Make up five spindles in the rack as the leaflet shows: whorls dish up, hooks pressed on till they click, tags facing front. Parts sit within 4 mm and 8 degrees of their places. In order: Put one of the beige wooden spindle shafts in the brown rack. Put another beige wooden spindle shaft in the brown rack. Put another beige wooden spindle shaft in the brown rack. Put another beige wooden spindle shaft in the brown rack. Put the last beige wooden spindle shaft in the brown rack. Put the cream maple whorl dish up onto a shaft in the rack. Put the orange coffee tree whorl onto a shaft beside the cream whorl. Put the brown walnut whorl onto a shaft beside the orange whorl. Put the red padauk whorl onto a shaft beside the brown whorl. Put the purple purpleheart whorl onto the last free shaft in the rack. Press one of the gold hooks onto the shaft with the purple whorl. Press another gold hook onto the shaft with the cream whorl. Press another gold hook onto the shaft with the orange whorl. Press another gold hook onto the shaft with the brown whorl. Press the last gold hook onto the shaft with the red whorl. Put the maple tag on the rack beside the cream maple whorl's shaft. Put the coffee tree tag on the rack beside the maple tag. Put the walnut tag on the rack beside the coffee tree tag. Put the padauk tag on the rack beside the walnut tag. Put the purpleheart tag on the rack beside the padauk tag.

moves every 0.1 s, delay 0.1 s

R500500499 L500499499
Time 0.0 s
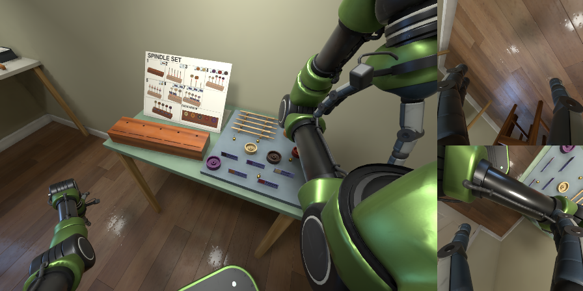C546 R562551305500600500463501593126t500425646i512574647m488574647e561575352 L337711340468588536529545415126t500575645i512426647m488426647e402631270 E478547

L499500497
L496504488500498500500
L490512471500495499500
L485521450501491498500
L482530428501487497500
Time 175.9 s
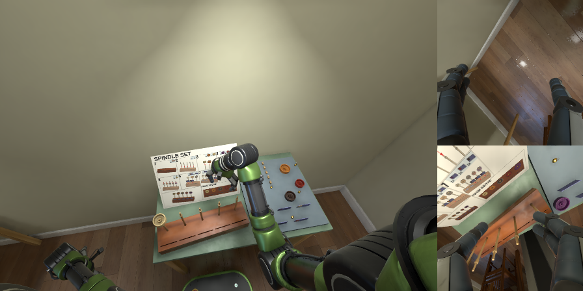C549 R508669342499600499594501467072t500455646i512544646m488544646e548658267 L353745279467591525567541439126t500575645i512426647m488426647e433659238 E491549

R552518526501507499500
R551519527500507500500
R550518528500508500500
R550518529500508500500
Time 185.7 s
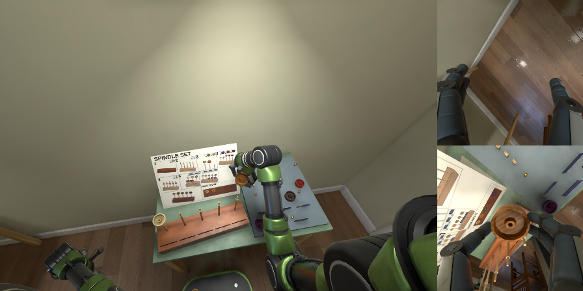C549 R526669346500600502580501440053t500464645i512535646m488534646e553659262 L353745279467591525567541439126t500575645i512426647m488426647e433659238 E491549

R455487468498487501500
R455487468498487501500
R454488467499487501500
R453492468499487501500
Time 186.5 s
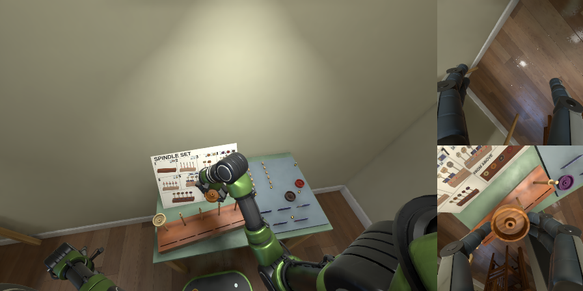C549 R493663325501600500594499466053t500464645i512535646m488534646e547659261 L353745279467591525567541439126t500575645i512426647m488426647e433659238 E491549

R453508470500491501500
R453510469500492501500
R453509469500492501500
R457507471500493501500
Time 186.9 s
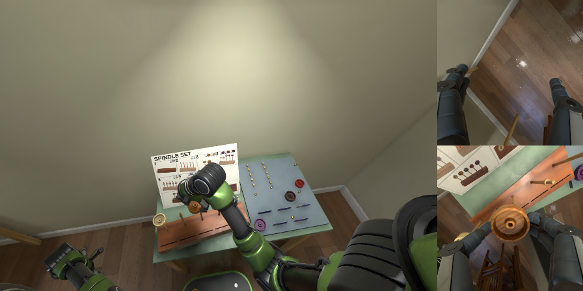C549 R477665315501600500597499476053t500464645i512535646m488534646e544659260 L353745279467591525567541439126t500575645i512426647m488426647e433659238 E491549

R463505474500493501500
R473504481500495501500
R483503486
R492501493
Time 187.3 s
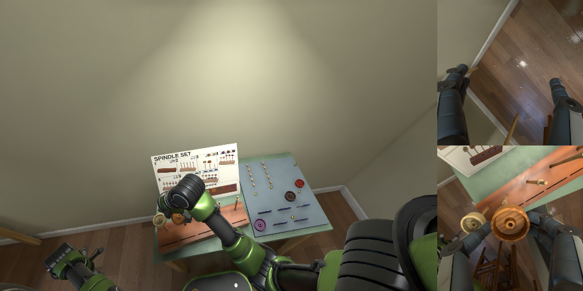C549 R463668306501600500599499484053t500464645i512535646m488534646e540658260 L353745279467591525567541439126t500575645i512426647m488426647e433659238 E491549

R497500496500499501500
hold
hold
hold
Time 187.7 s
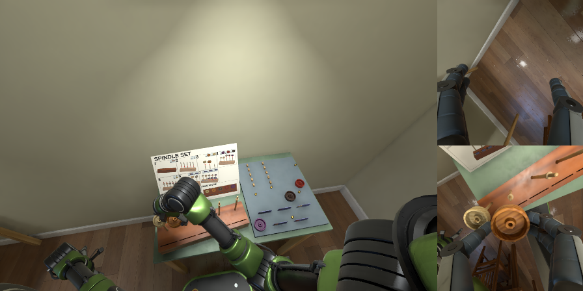C549 R461668304500600500599500485053t500464645i512535646m488534646e539658260 L353745279467591525567541439126t500575645i512426647m488426647e433659238 E491549

hold
hold
R502500500
R503500500
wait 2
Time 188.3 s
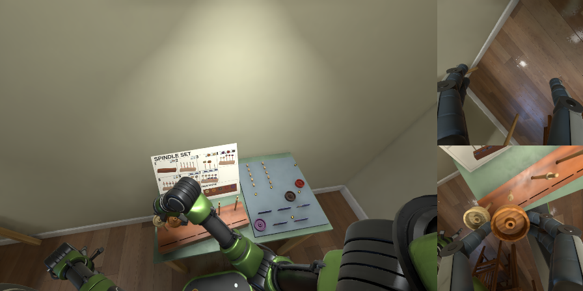C549 R461669304500600500599500485053t500464645i512535646m488534646e539658260 L353745279467591525567541439126t500575645i512426647m488426647e433659238 E491549

hold
R502500500
R503500503
R504501507
R504501510
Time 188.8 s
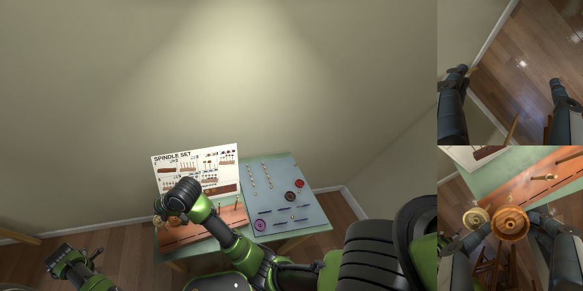C549 R461669305500600500599500485053t500464645i512535646m488534646e539658260 L353745279467591525567541439126t500575645i512426647m488426647e433659238 E491549

R504502513
R504502514
R504503513
R504503512
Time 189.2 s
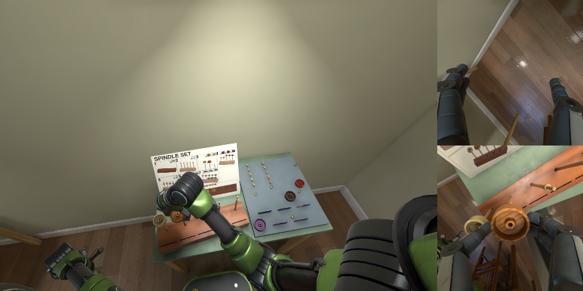C549 R462670309500600500599500485053t500464645i512535646m488534646e539658261 L353745279467591525567541439126t500575645i512426647m488426647e433659238 E491549

R503504508
R502504504
hold
hold
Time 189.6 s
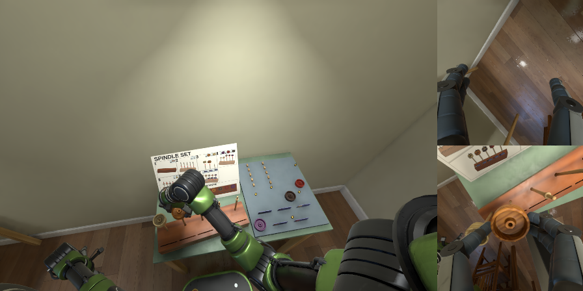C549 R463671312500600500599500485053t500464645i512535646m488534646e539658262 L353745279467591525567541439126t500575645i512426647m488426647e433659238 E491549

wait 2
R501500499
R501501499
R501502499
hold
R502501499
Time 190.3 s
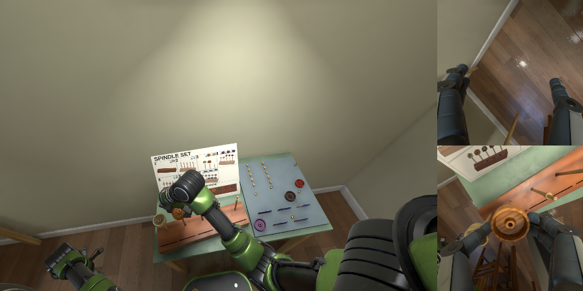C549 R463672312500600500599500485053t500464645i512535646m488534646e539658262 L353745279467591525567541439126t500575645i512426647m488426647e433659238 E491549

R502501499
hold
R501501499
R501502499
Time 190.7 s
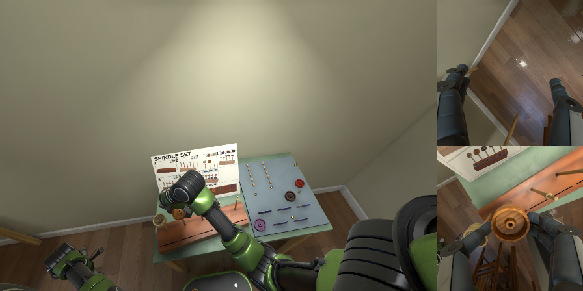C549 R463672312500600500599500485053t500464645i512535646m488534646e539658262 L353745279467591525567541439126t500575645i512426647m488426647e433659238 E491549

R501503499
R502503499
R502504499
R501504499
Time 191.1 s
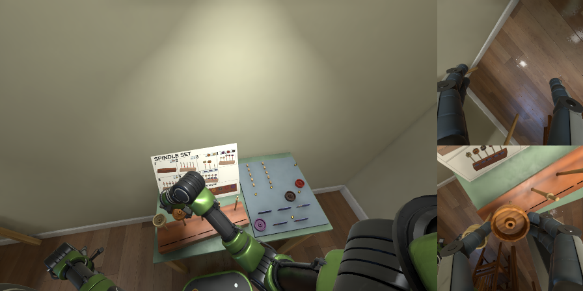C549 R463673312500600500599500485053t500464645i512535646m488534646e540658261 L353745279467591525567541439126t500575645i512426647m488426647e433659238 E491549

R501505499
R501505499
R501505499
R501505499
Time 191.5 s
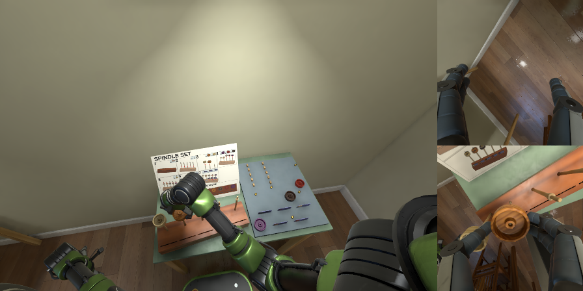C549 R463675312500600500599500485053t500464645i512535646m488534646e541658261 L353745279467591525567541439126t500575645i512426647m488426647e433659238 E491549

R502505499
R502505499
R502504500
R501503500
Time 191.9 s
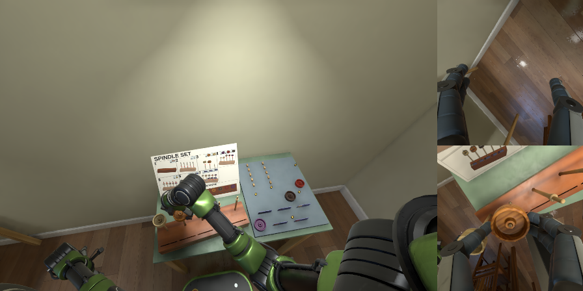C549 R463677312500600500599500485053t500464645i512535646m488534646e541658260 L353745279467591525567541439126t500575645i512426647m488426647e433659238 E491549

R501503499
R501503499
hold
R501499499
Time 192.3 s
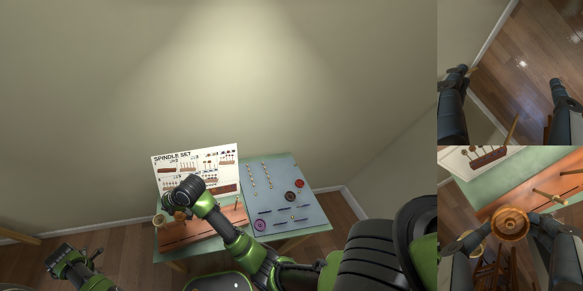C549 R463678312500600500599500485052t500464645i512535646m488534646e542658260 L353745279467591525567541439126t500575645i512426647m488426647e433659238 E491549

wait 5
Rt500509498i500492499m500493499
Rt500503500i500497500m500497500
Rt500499500i500501500m500501500
Rt500498500i500502500m500502500
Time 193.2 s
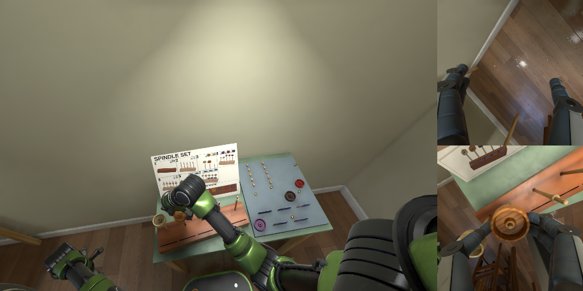C549 R463678312500600500599500485054t500463645i512535647m488534647e542658260 L353745279467591525567541439126t500575645i512426647m488426647e433659238 E491549

Rt500497500i500503500m500503500
Rt500496500i500504500m500504500
Rt500495500i500505500m500506500
Rt500497500
hold
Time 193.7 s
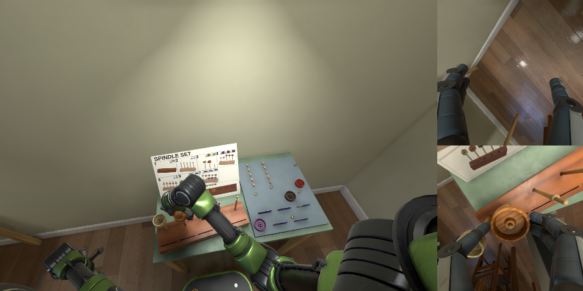C549 R463678312500600500599500485064t500458645i512540647m488539647e542658260 L353745279467591525567541439126t500575645i512426647m488426647e433659238 E491549

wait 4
R501497499
R501495499
R501489499
R501485499
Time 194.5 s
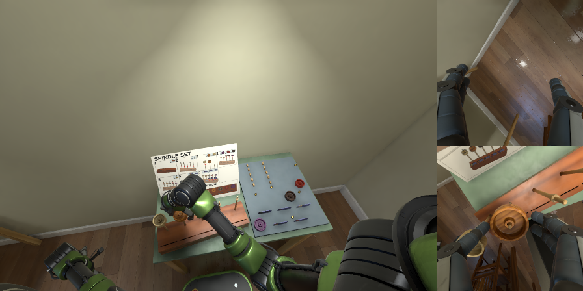C549 R463678312500600500599500485066t500458645i512541647m488541647e541658260 L353745279467591525567541439126t500575645i512426647m488426647e433659238 E491549

R501481499
R501481500
R501484500
R501488500
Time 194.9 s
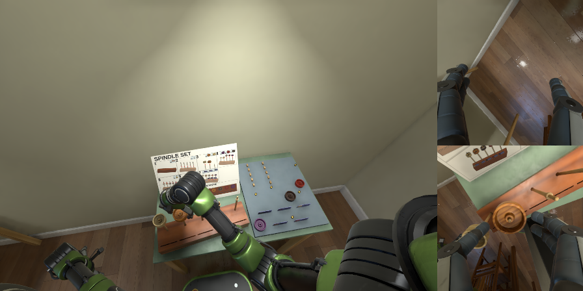C549 R463672312500600500599500485066t500458645i512541647m488541647e540658261 L353745279467591525567541439126t500575645i512426647m488426647e433659238 E491549

hold
hold
hold
R507498500500501500500
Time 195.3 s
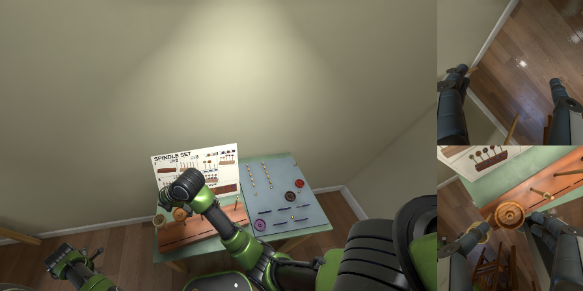C549 R463669312500600500599500485066t500458645i512541647m488541647e538658263 L353745279467591525567541439126t500575645i512426647m488426647e433659238 E491549

R513498503
R525497507500502500500
R536497511500503500500
R547495515500505500500
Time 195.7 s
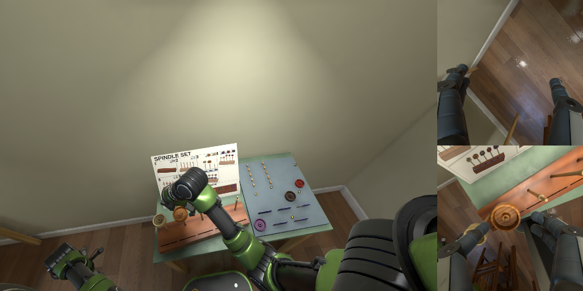C549 R466669313500600500599500484066t500458645i512541647m488541647e540658262 L353745279467591525567541439126t500575645i512426647m488426647e433659238 E491549

R554495517500505500500
R557495518500505500500
R558497519500505500500
R558498519500506499500
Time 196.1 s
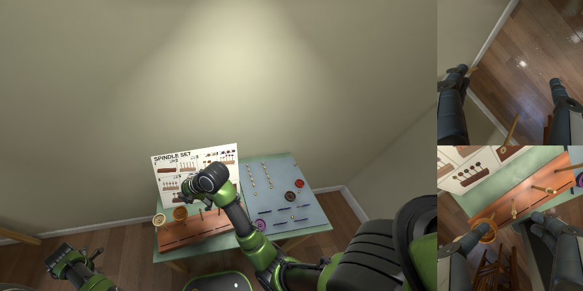C549 R483667319499600500598501479066t500458645i512541647m488541647e547659259 L353745279467591525567541439126t500575645i512426647m488426647e433659238 E491549

R558499519500506499500
R557500518500505499500
R557503517500504499500
R556508516500504499500
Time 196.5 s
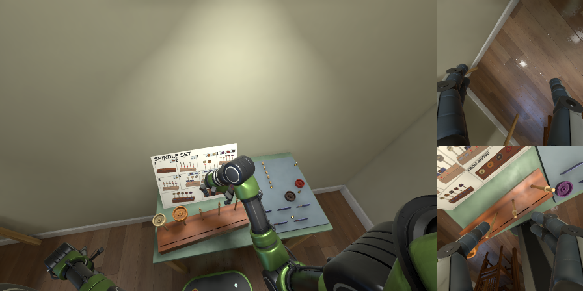C549 R503667326499600500596501472066t500458645i512541647m488541647e551660257 L353745279467591525567541439126t500575645i512426647m488426647e433659238 E491549

R555513516
R555517516
R555521515500502500500
R555523514
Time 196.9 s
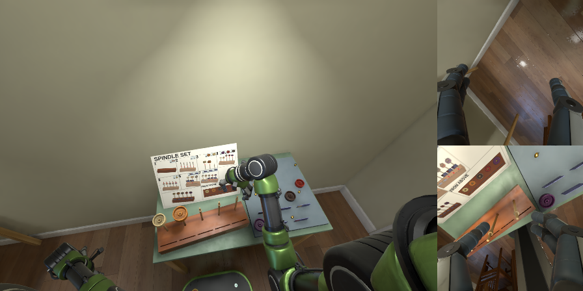C549 R521671332499600499595500469066t500458645i512541647m488541647e554660254 L353745279467591525567541439126t500575645i512426647m488426647e433659238 E491549

R555525513
R555525514501501499500
R555525515
R554524515501501499500
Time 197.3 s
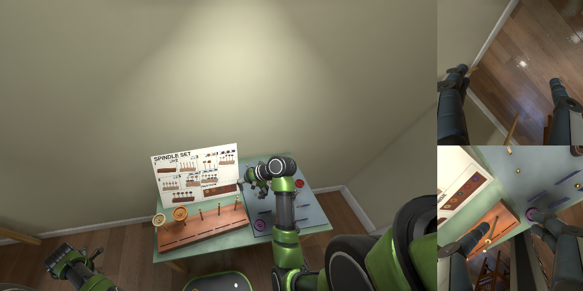C549 R540679337499600499594501467066t500458645i512541647m488541647e555660253 L353745279467591525567541439126t500575645i512426647m488426647e433659238 E491549

R554524515500501499500
R554523515500502499500
R553523515
R553523514
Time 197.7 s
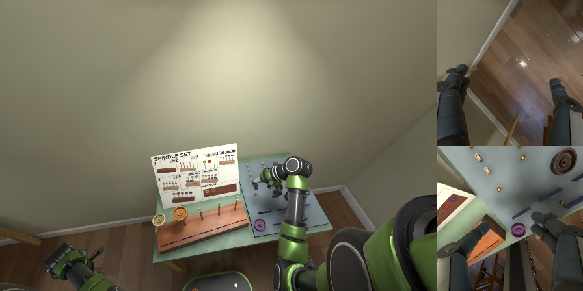C549 R558688343499600499594501466066t500458645i512541647m488541647e557660257 L353745279467591525567541439126t500575645i512426647m488426647e433659238 E491549

R553524512
R554524511501501499500
R554524510
R554525509501502499500
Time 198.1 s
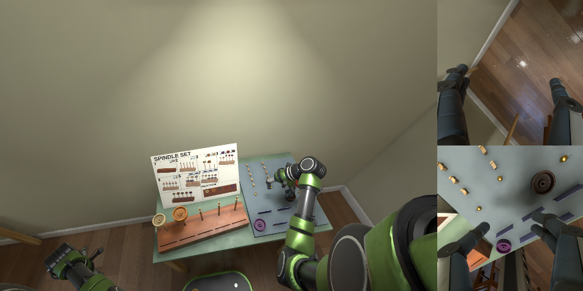C549 R577696347499600500594501465066t500458645i512541647m488541647e561659263 L353745279467591525567541439126t500575645i512426647m488426647e433659238 E491549

R553525508
R543527505
R530528503
R515525501
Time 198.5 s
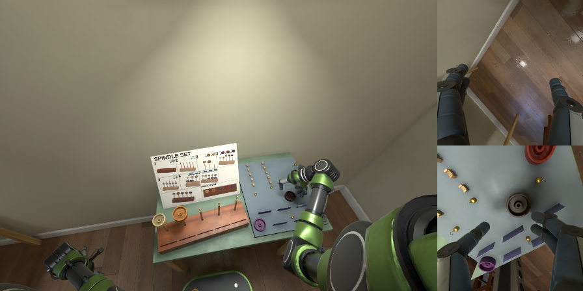C549 R594705351499600500593501463066t500458645i512541647m488541647e567657270 L353745279467591525567542439126t500575645i512426647m488426647e433659238 E491549

R506518500
R501510499
hold
hold
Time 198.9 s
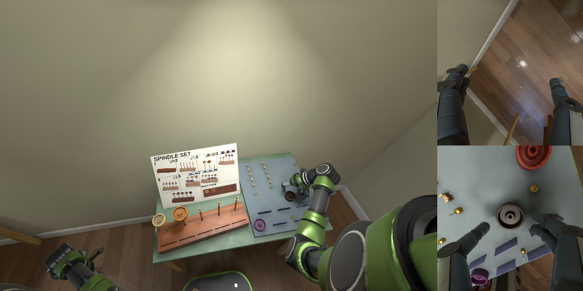C549 R598712351500600500593500463066t500458645i512541647m488541647e569656271 L353745279467591525567542439126t500575645i512426647m488426647e433659238 E491549

hold
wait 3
R499500499
hold
hold
